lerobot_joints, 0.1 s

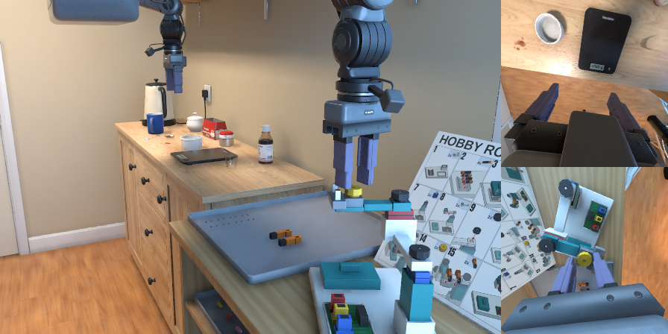R joints 20 95 -49 95 -61 2 -1, 307 -615 235, 1 0 -100, -100 -7 -1, 34. L joints 5 91 -21 118 -75 -6 117, 319 473 283, 0 0 -100, 0 -100 0, 94. Torso joints 742. Base. Camera -132 -1178 441, 40 88 -26, 91 -42 0
{"right_j1.pos": 19.7, "right_j2.pos": 95.2, "right_j3.pos": -48.6, "right_j4.pos": 95.2, "right_j5.pos": -60.5, "right_j6.pos": 2.1, "right_j7.pos": -1.0, "right_grip.pos": 36, "left_j1.pos": 4.9, "left_j2.pos": 91.4, "left_j3.pos": -20.8, "left_j4.pos": 118.4, "left_j5.pos": -75.3, "left_j6.pos": -6.2, "left_j7.pos": 117.3, "left_grip.pos": 100, "t1.pos": 741.6, "forward.pos": 0.0, "left.pos": 0.0, "turn_left.pos": 0.0}

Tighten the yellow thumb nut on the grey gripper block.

{"right_j1.pos": 18.2, "right_j2.pos": 95.3, "right_j3.pos": -47.3, "right_j4.pos": 95.2, "right_j5.pos": -60.4, "right_j6.pos": 2.2, "right_j7.pos": -27.5, "right_grip.pos": 36, "left_j1.pos": 4.8, "left_j2.pos": 91.4, "left_j3.pos": -20.8, "left_j4.pos": 118.4, "left_j5.pos": -75.2, "left_j6.pos": -6.2, "left_j7.pos": 117.3, "left_grip.pos": 100, "t1.pos": 741.6, "forward.pos": 0.0, "left.pos": 0.0, "turn_left.pos": 0.0}
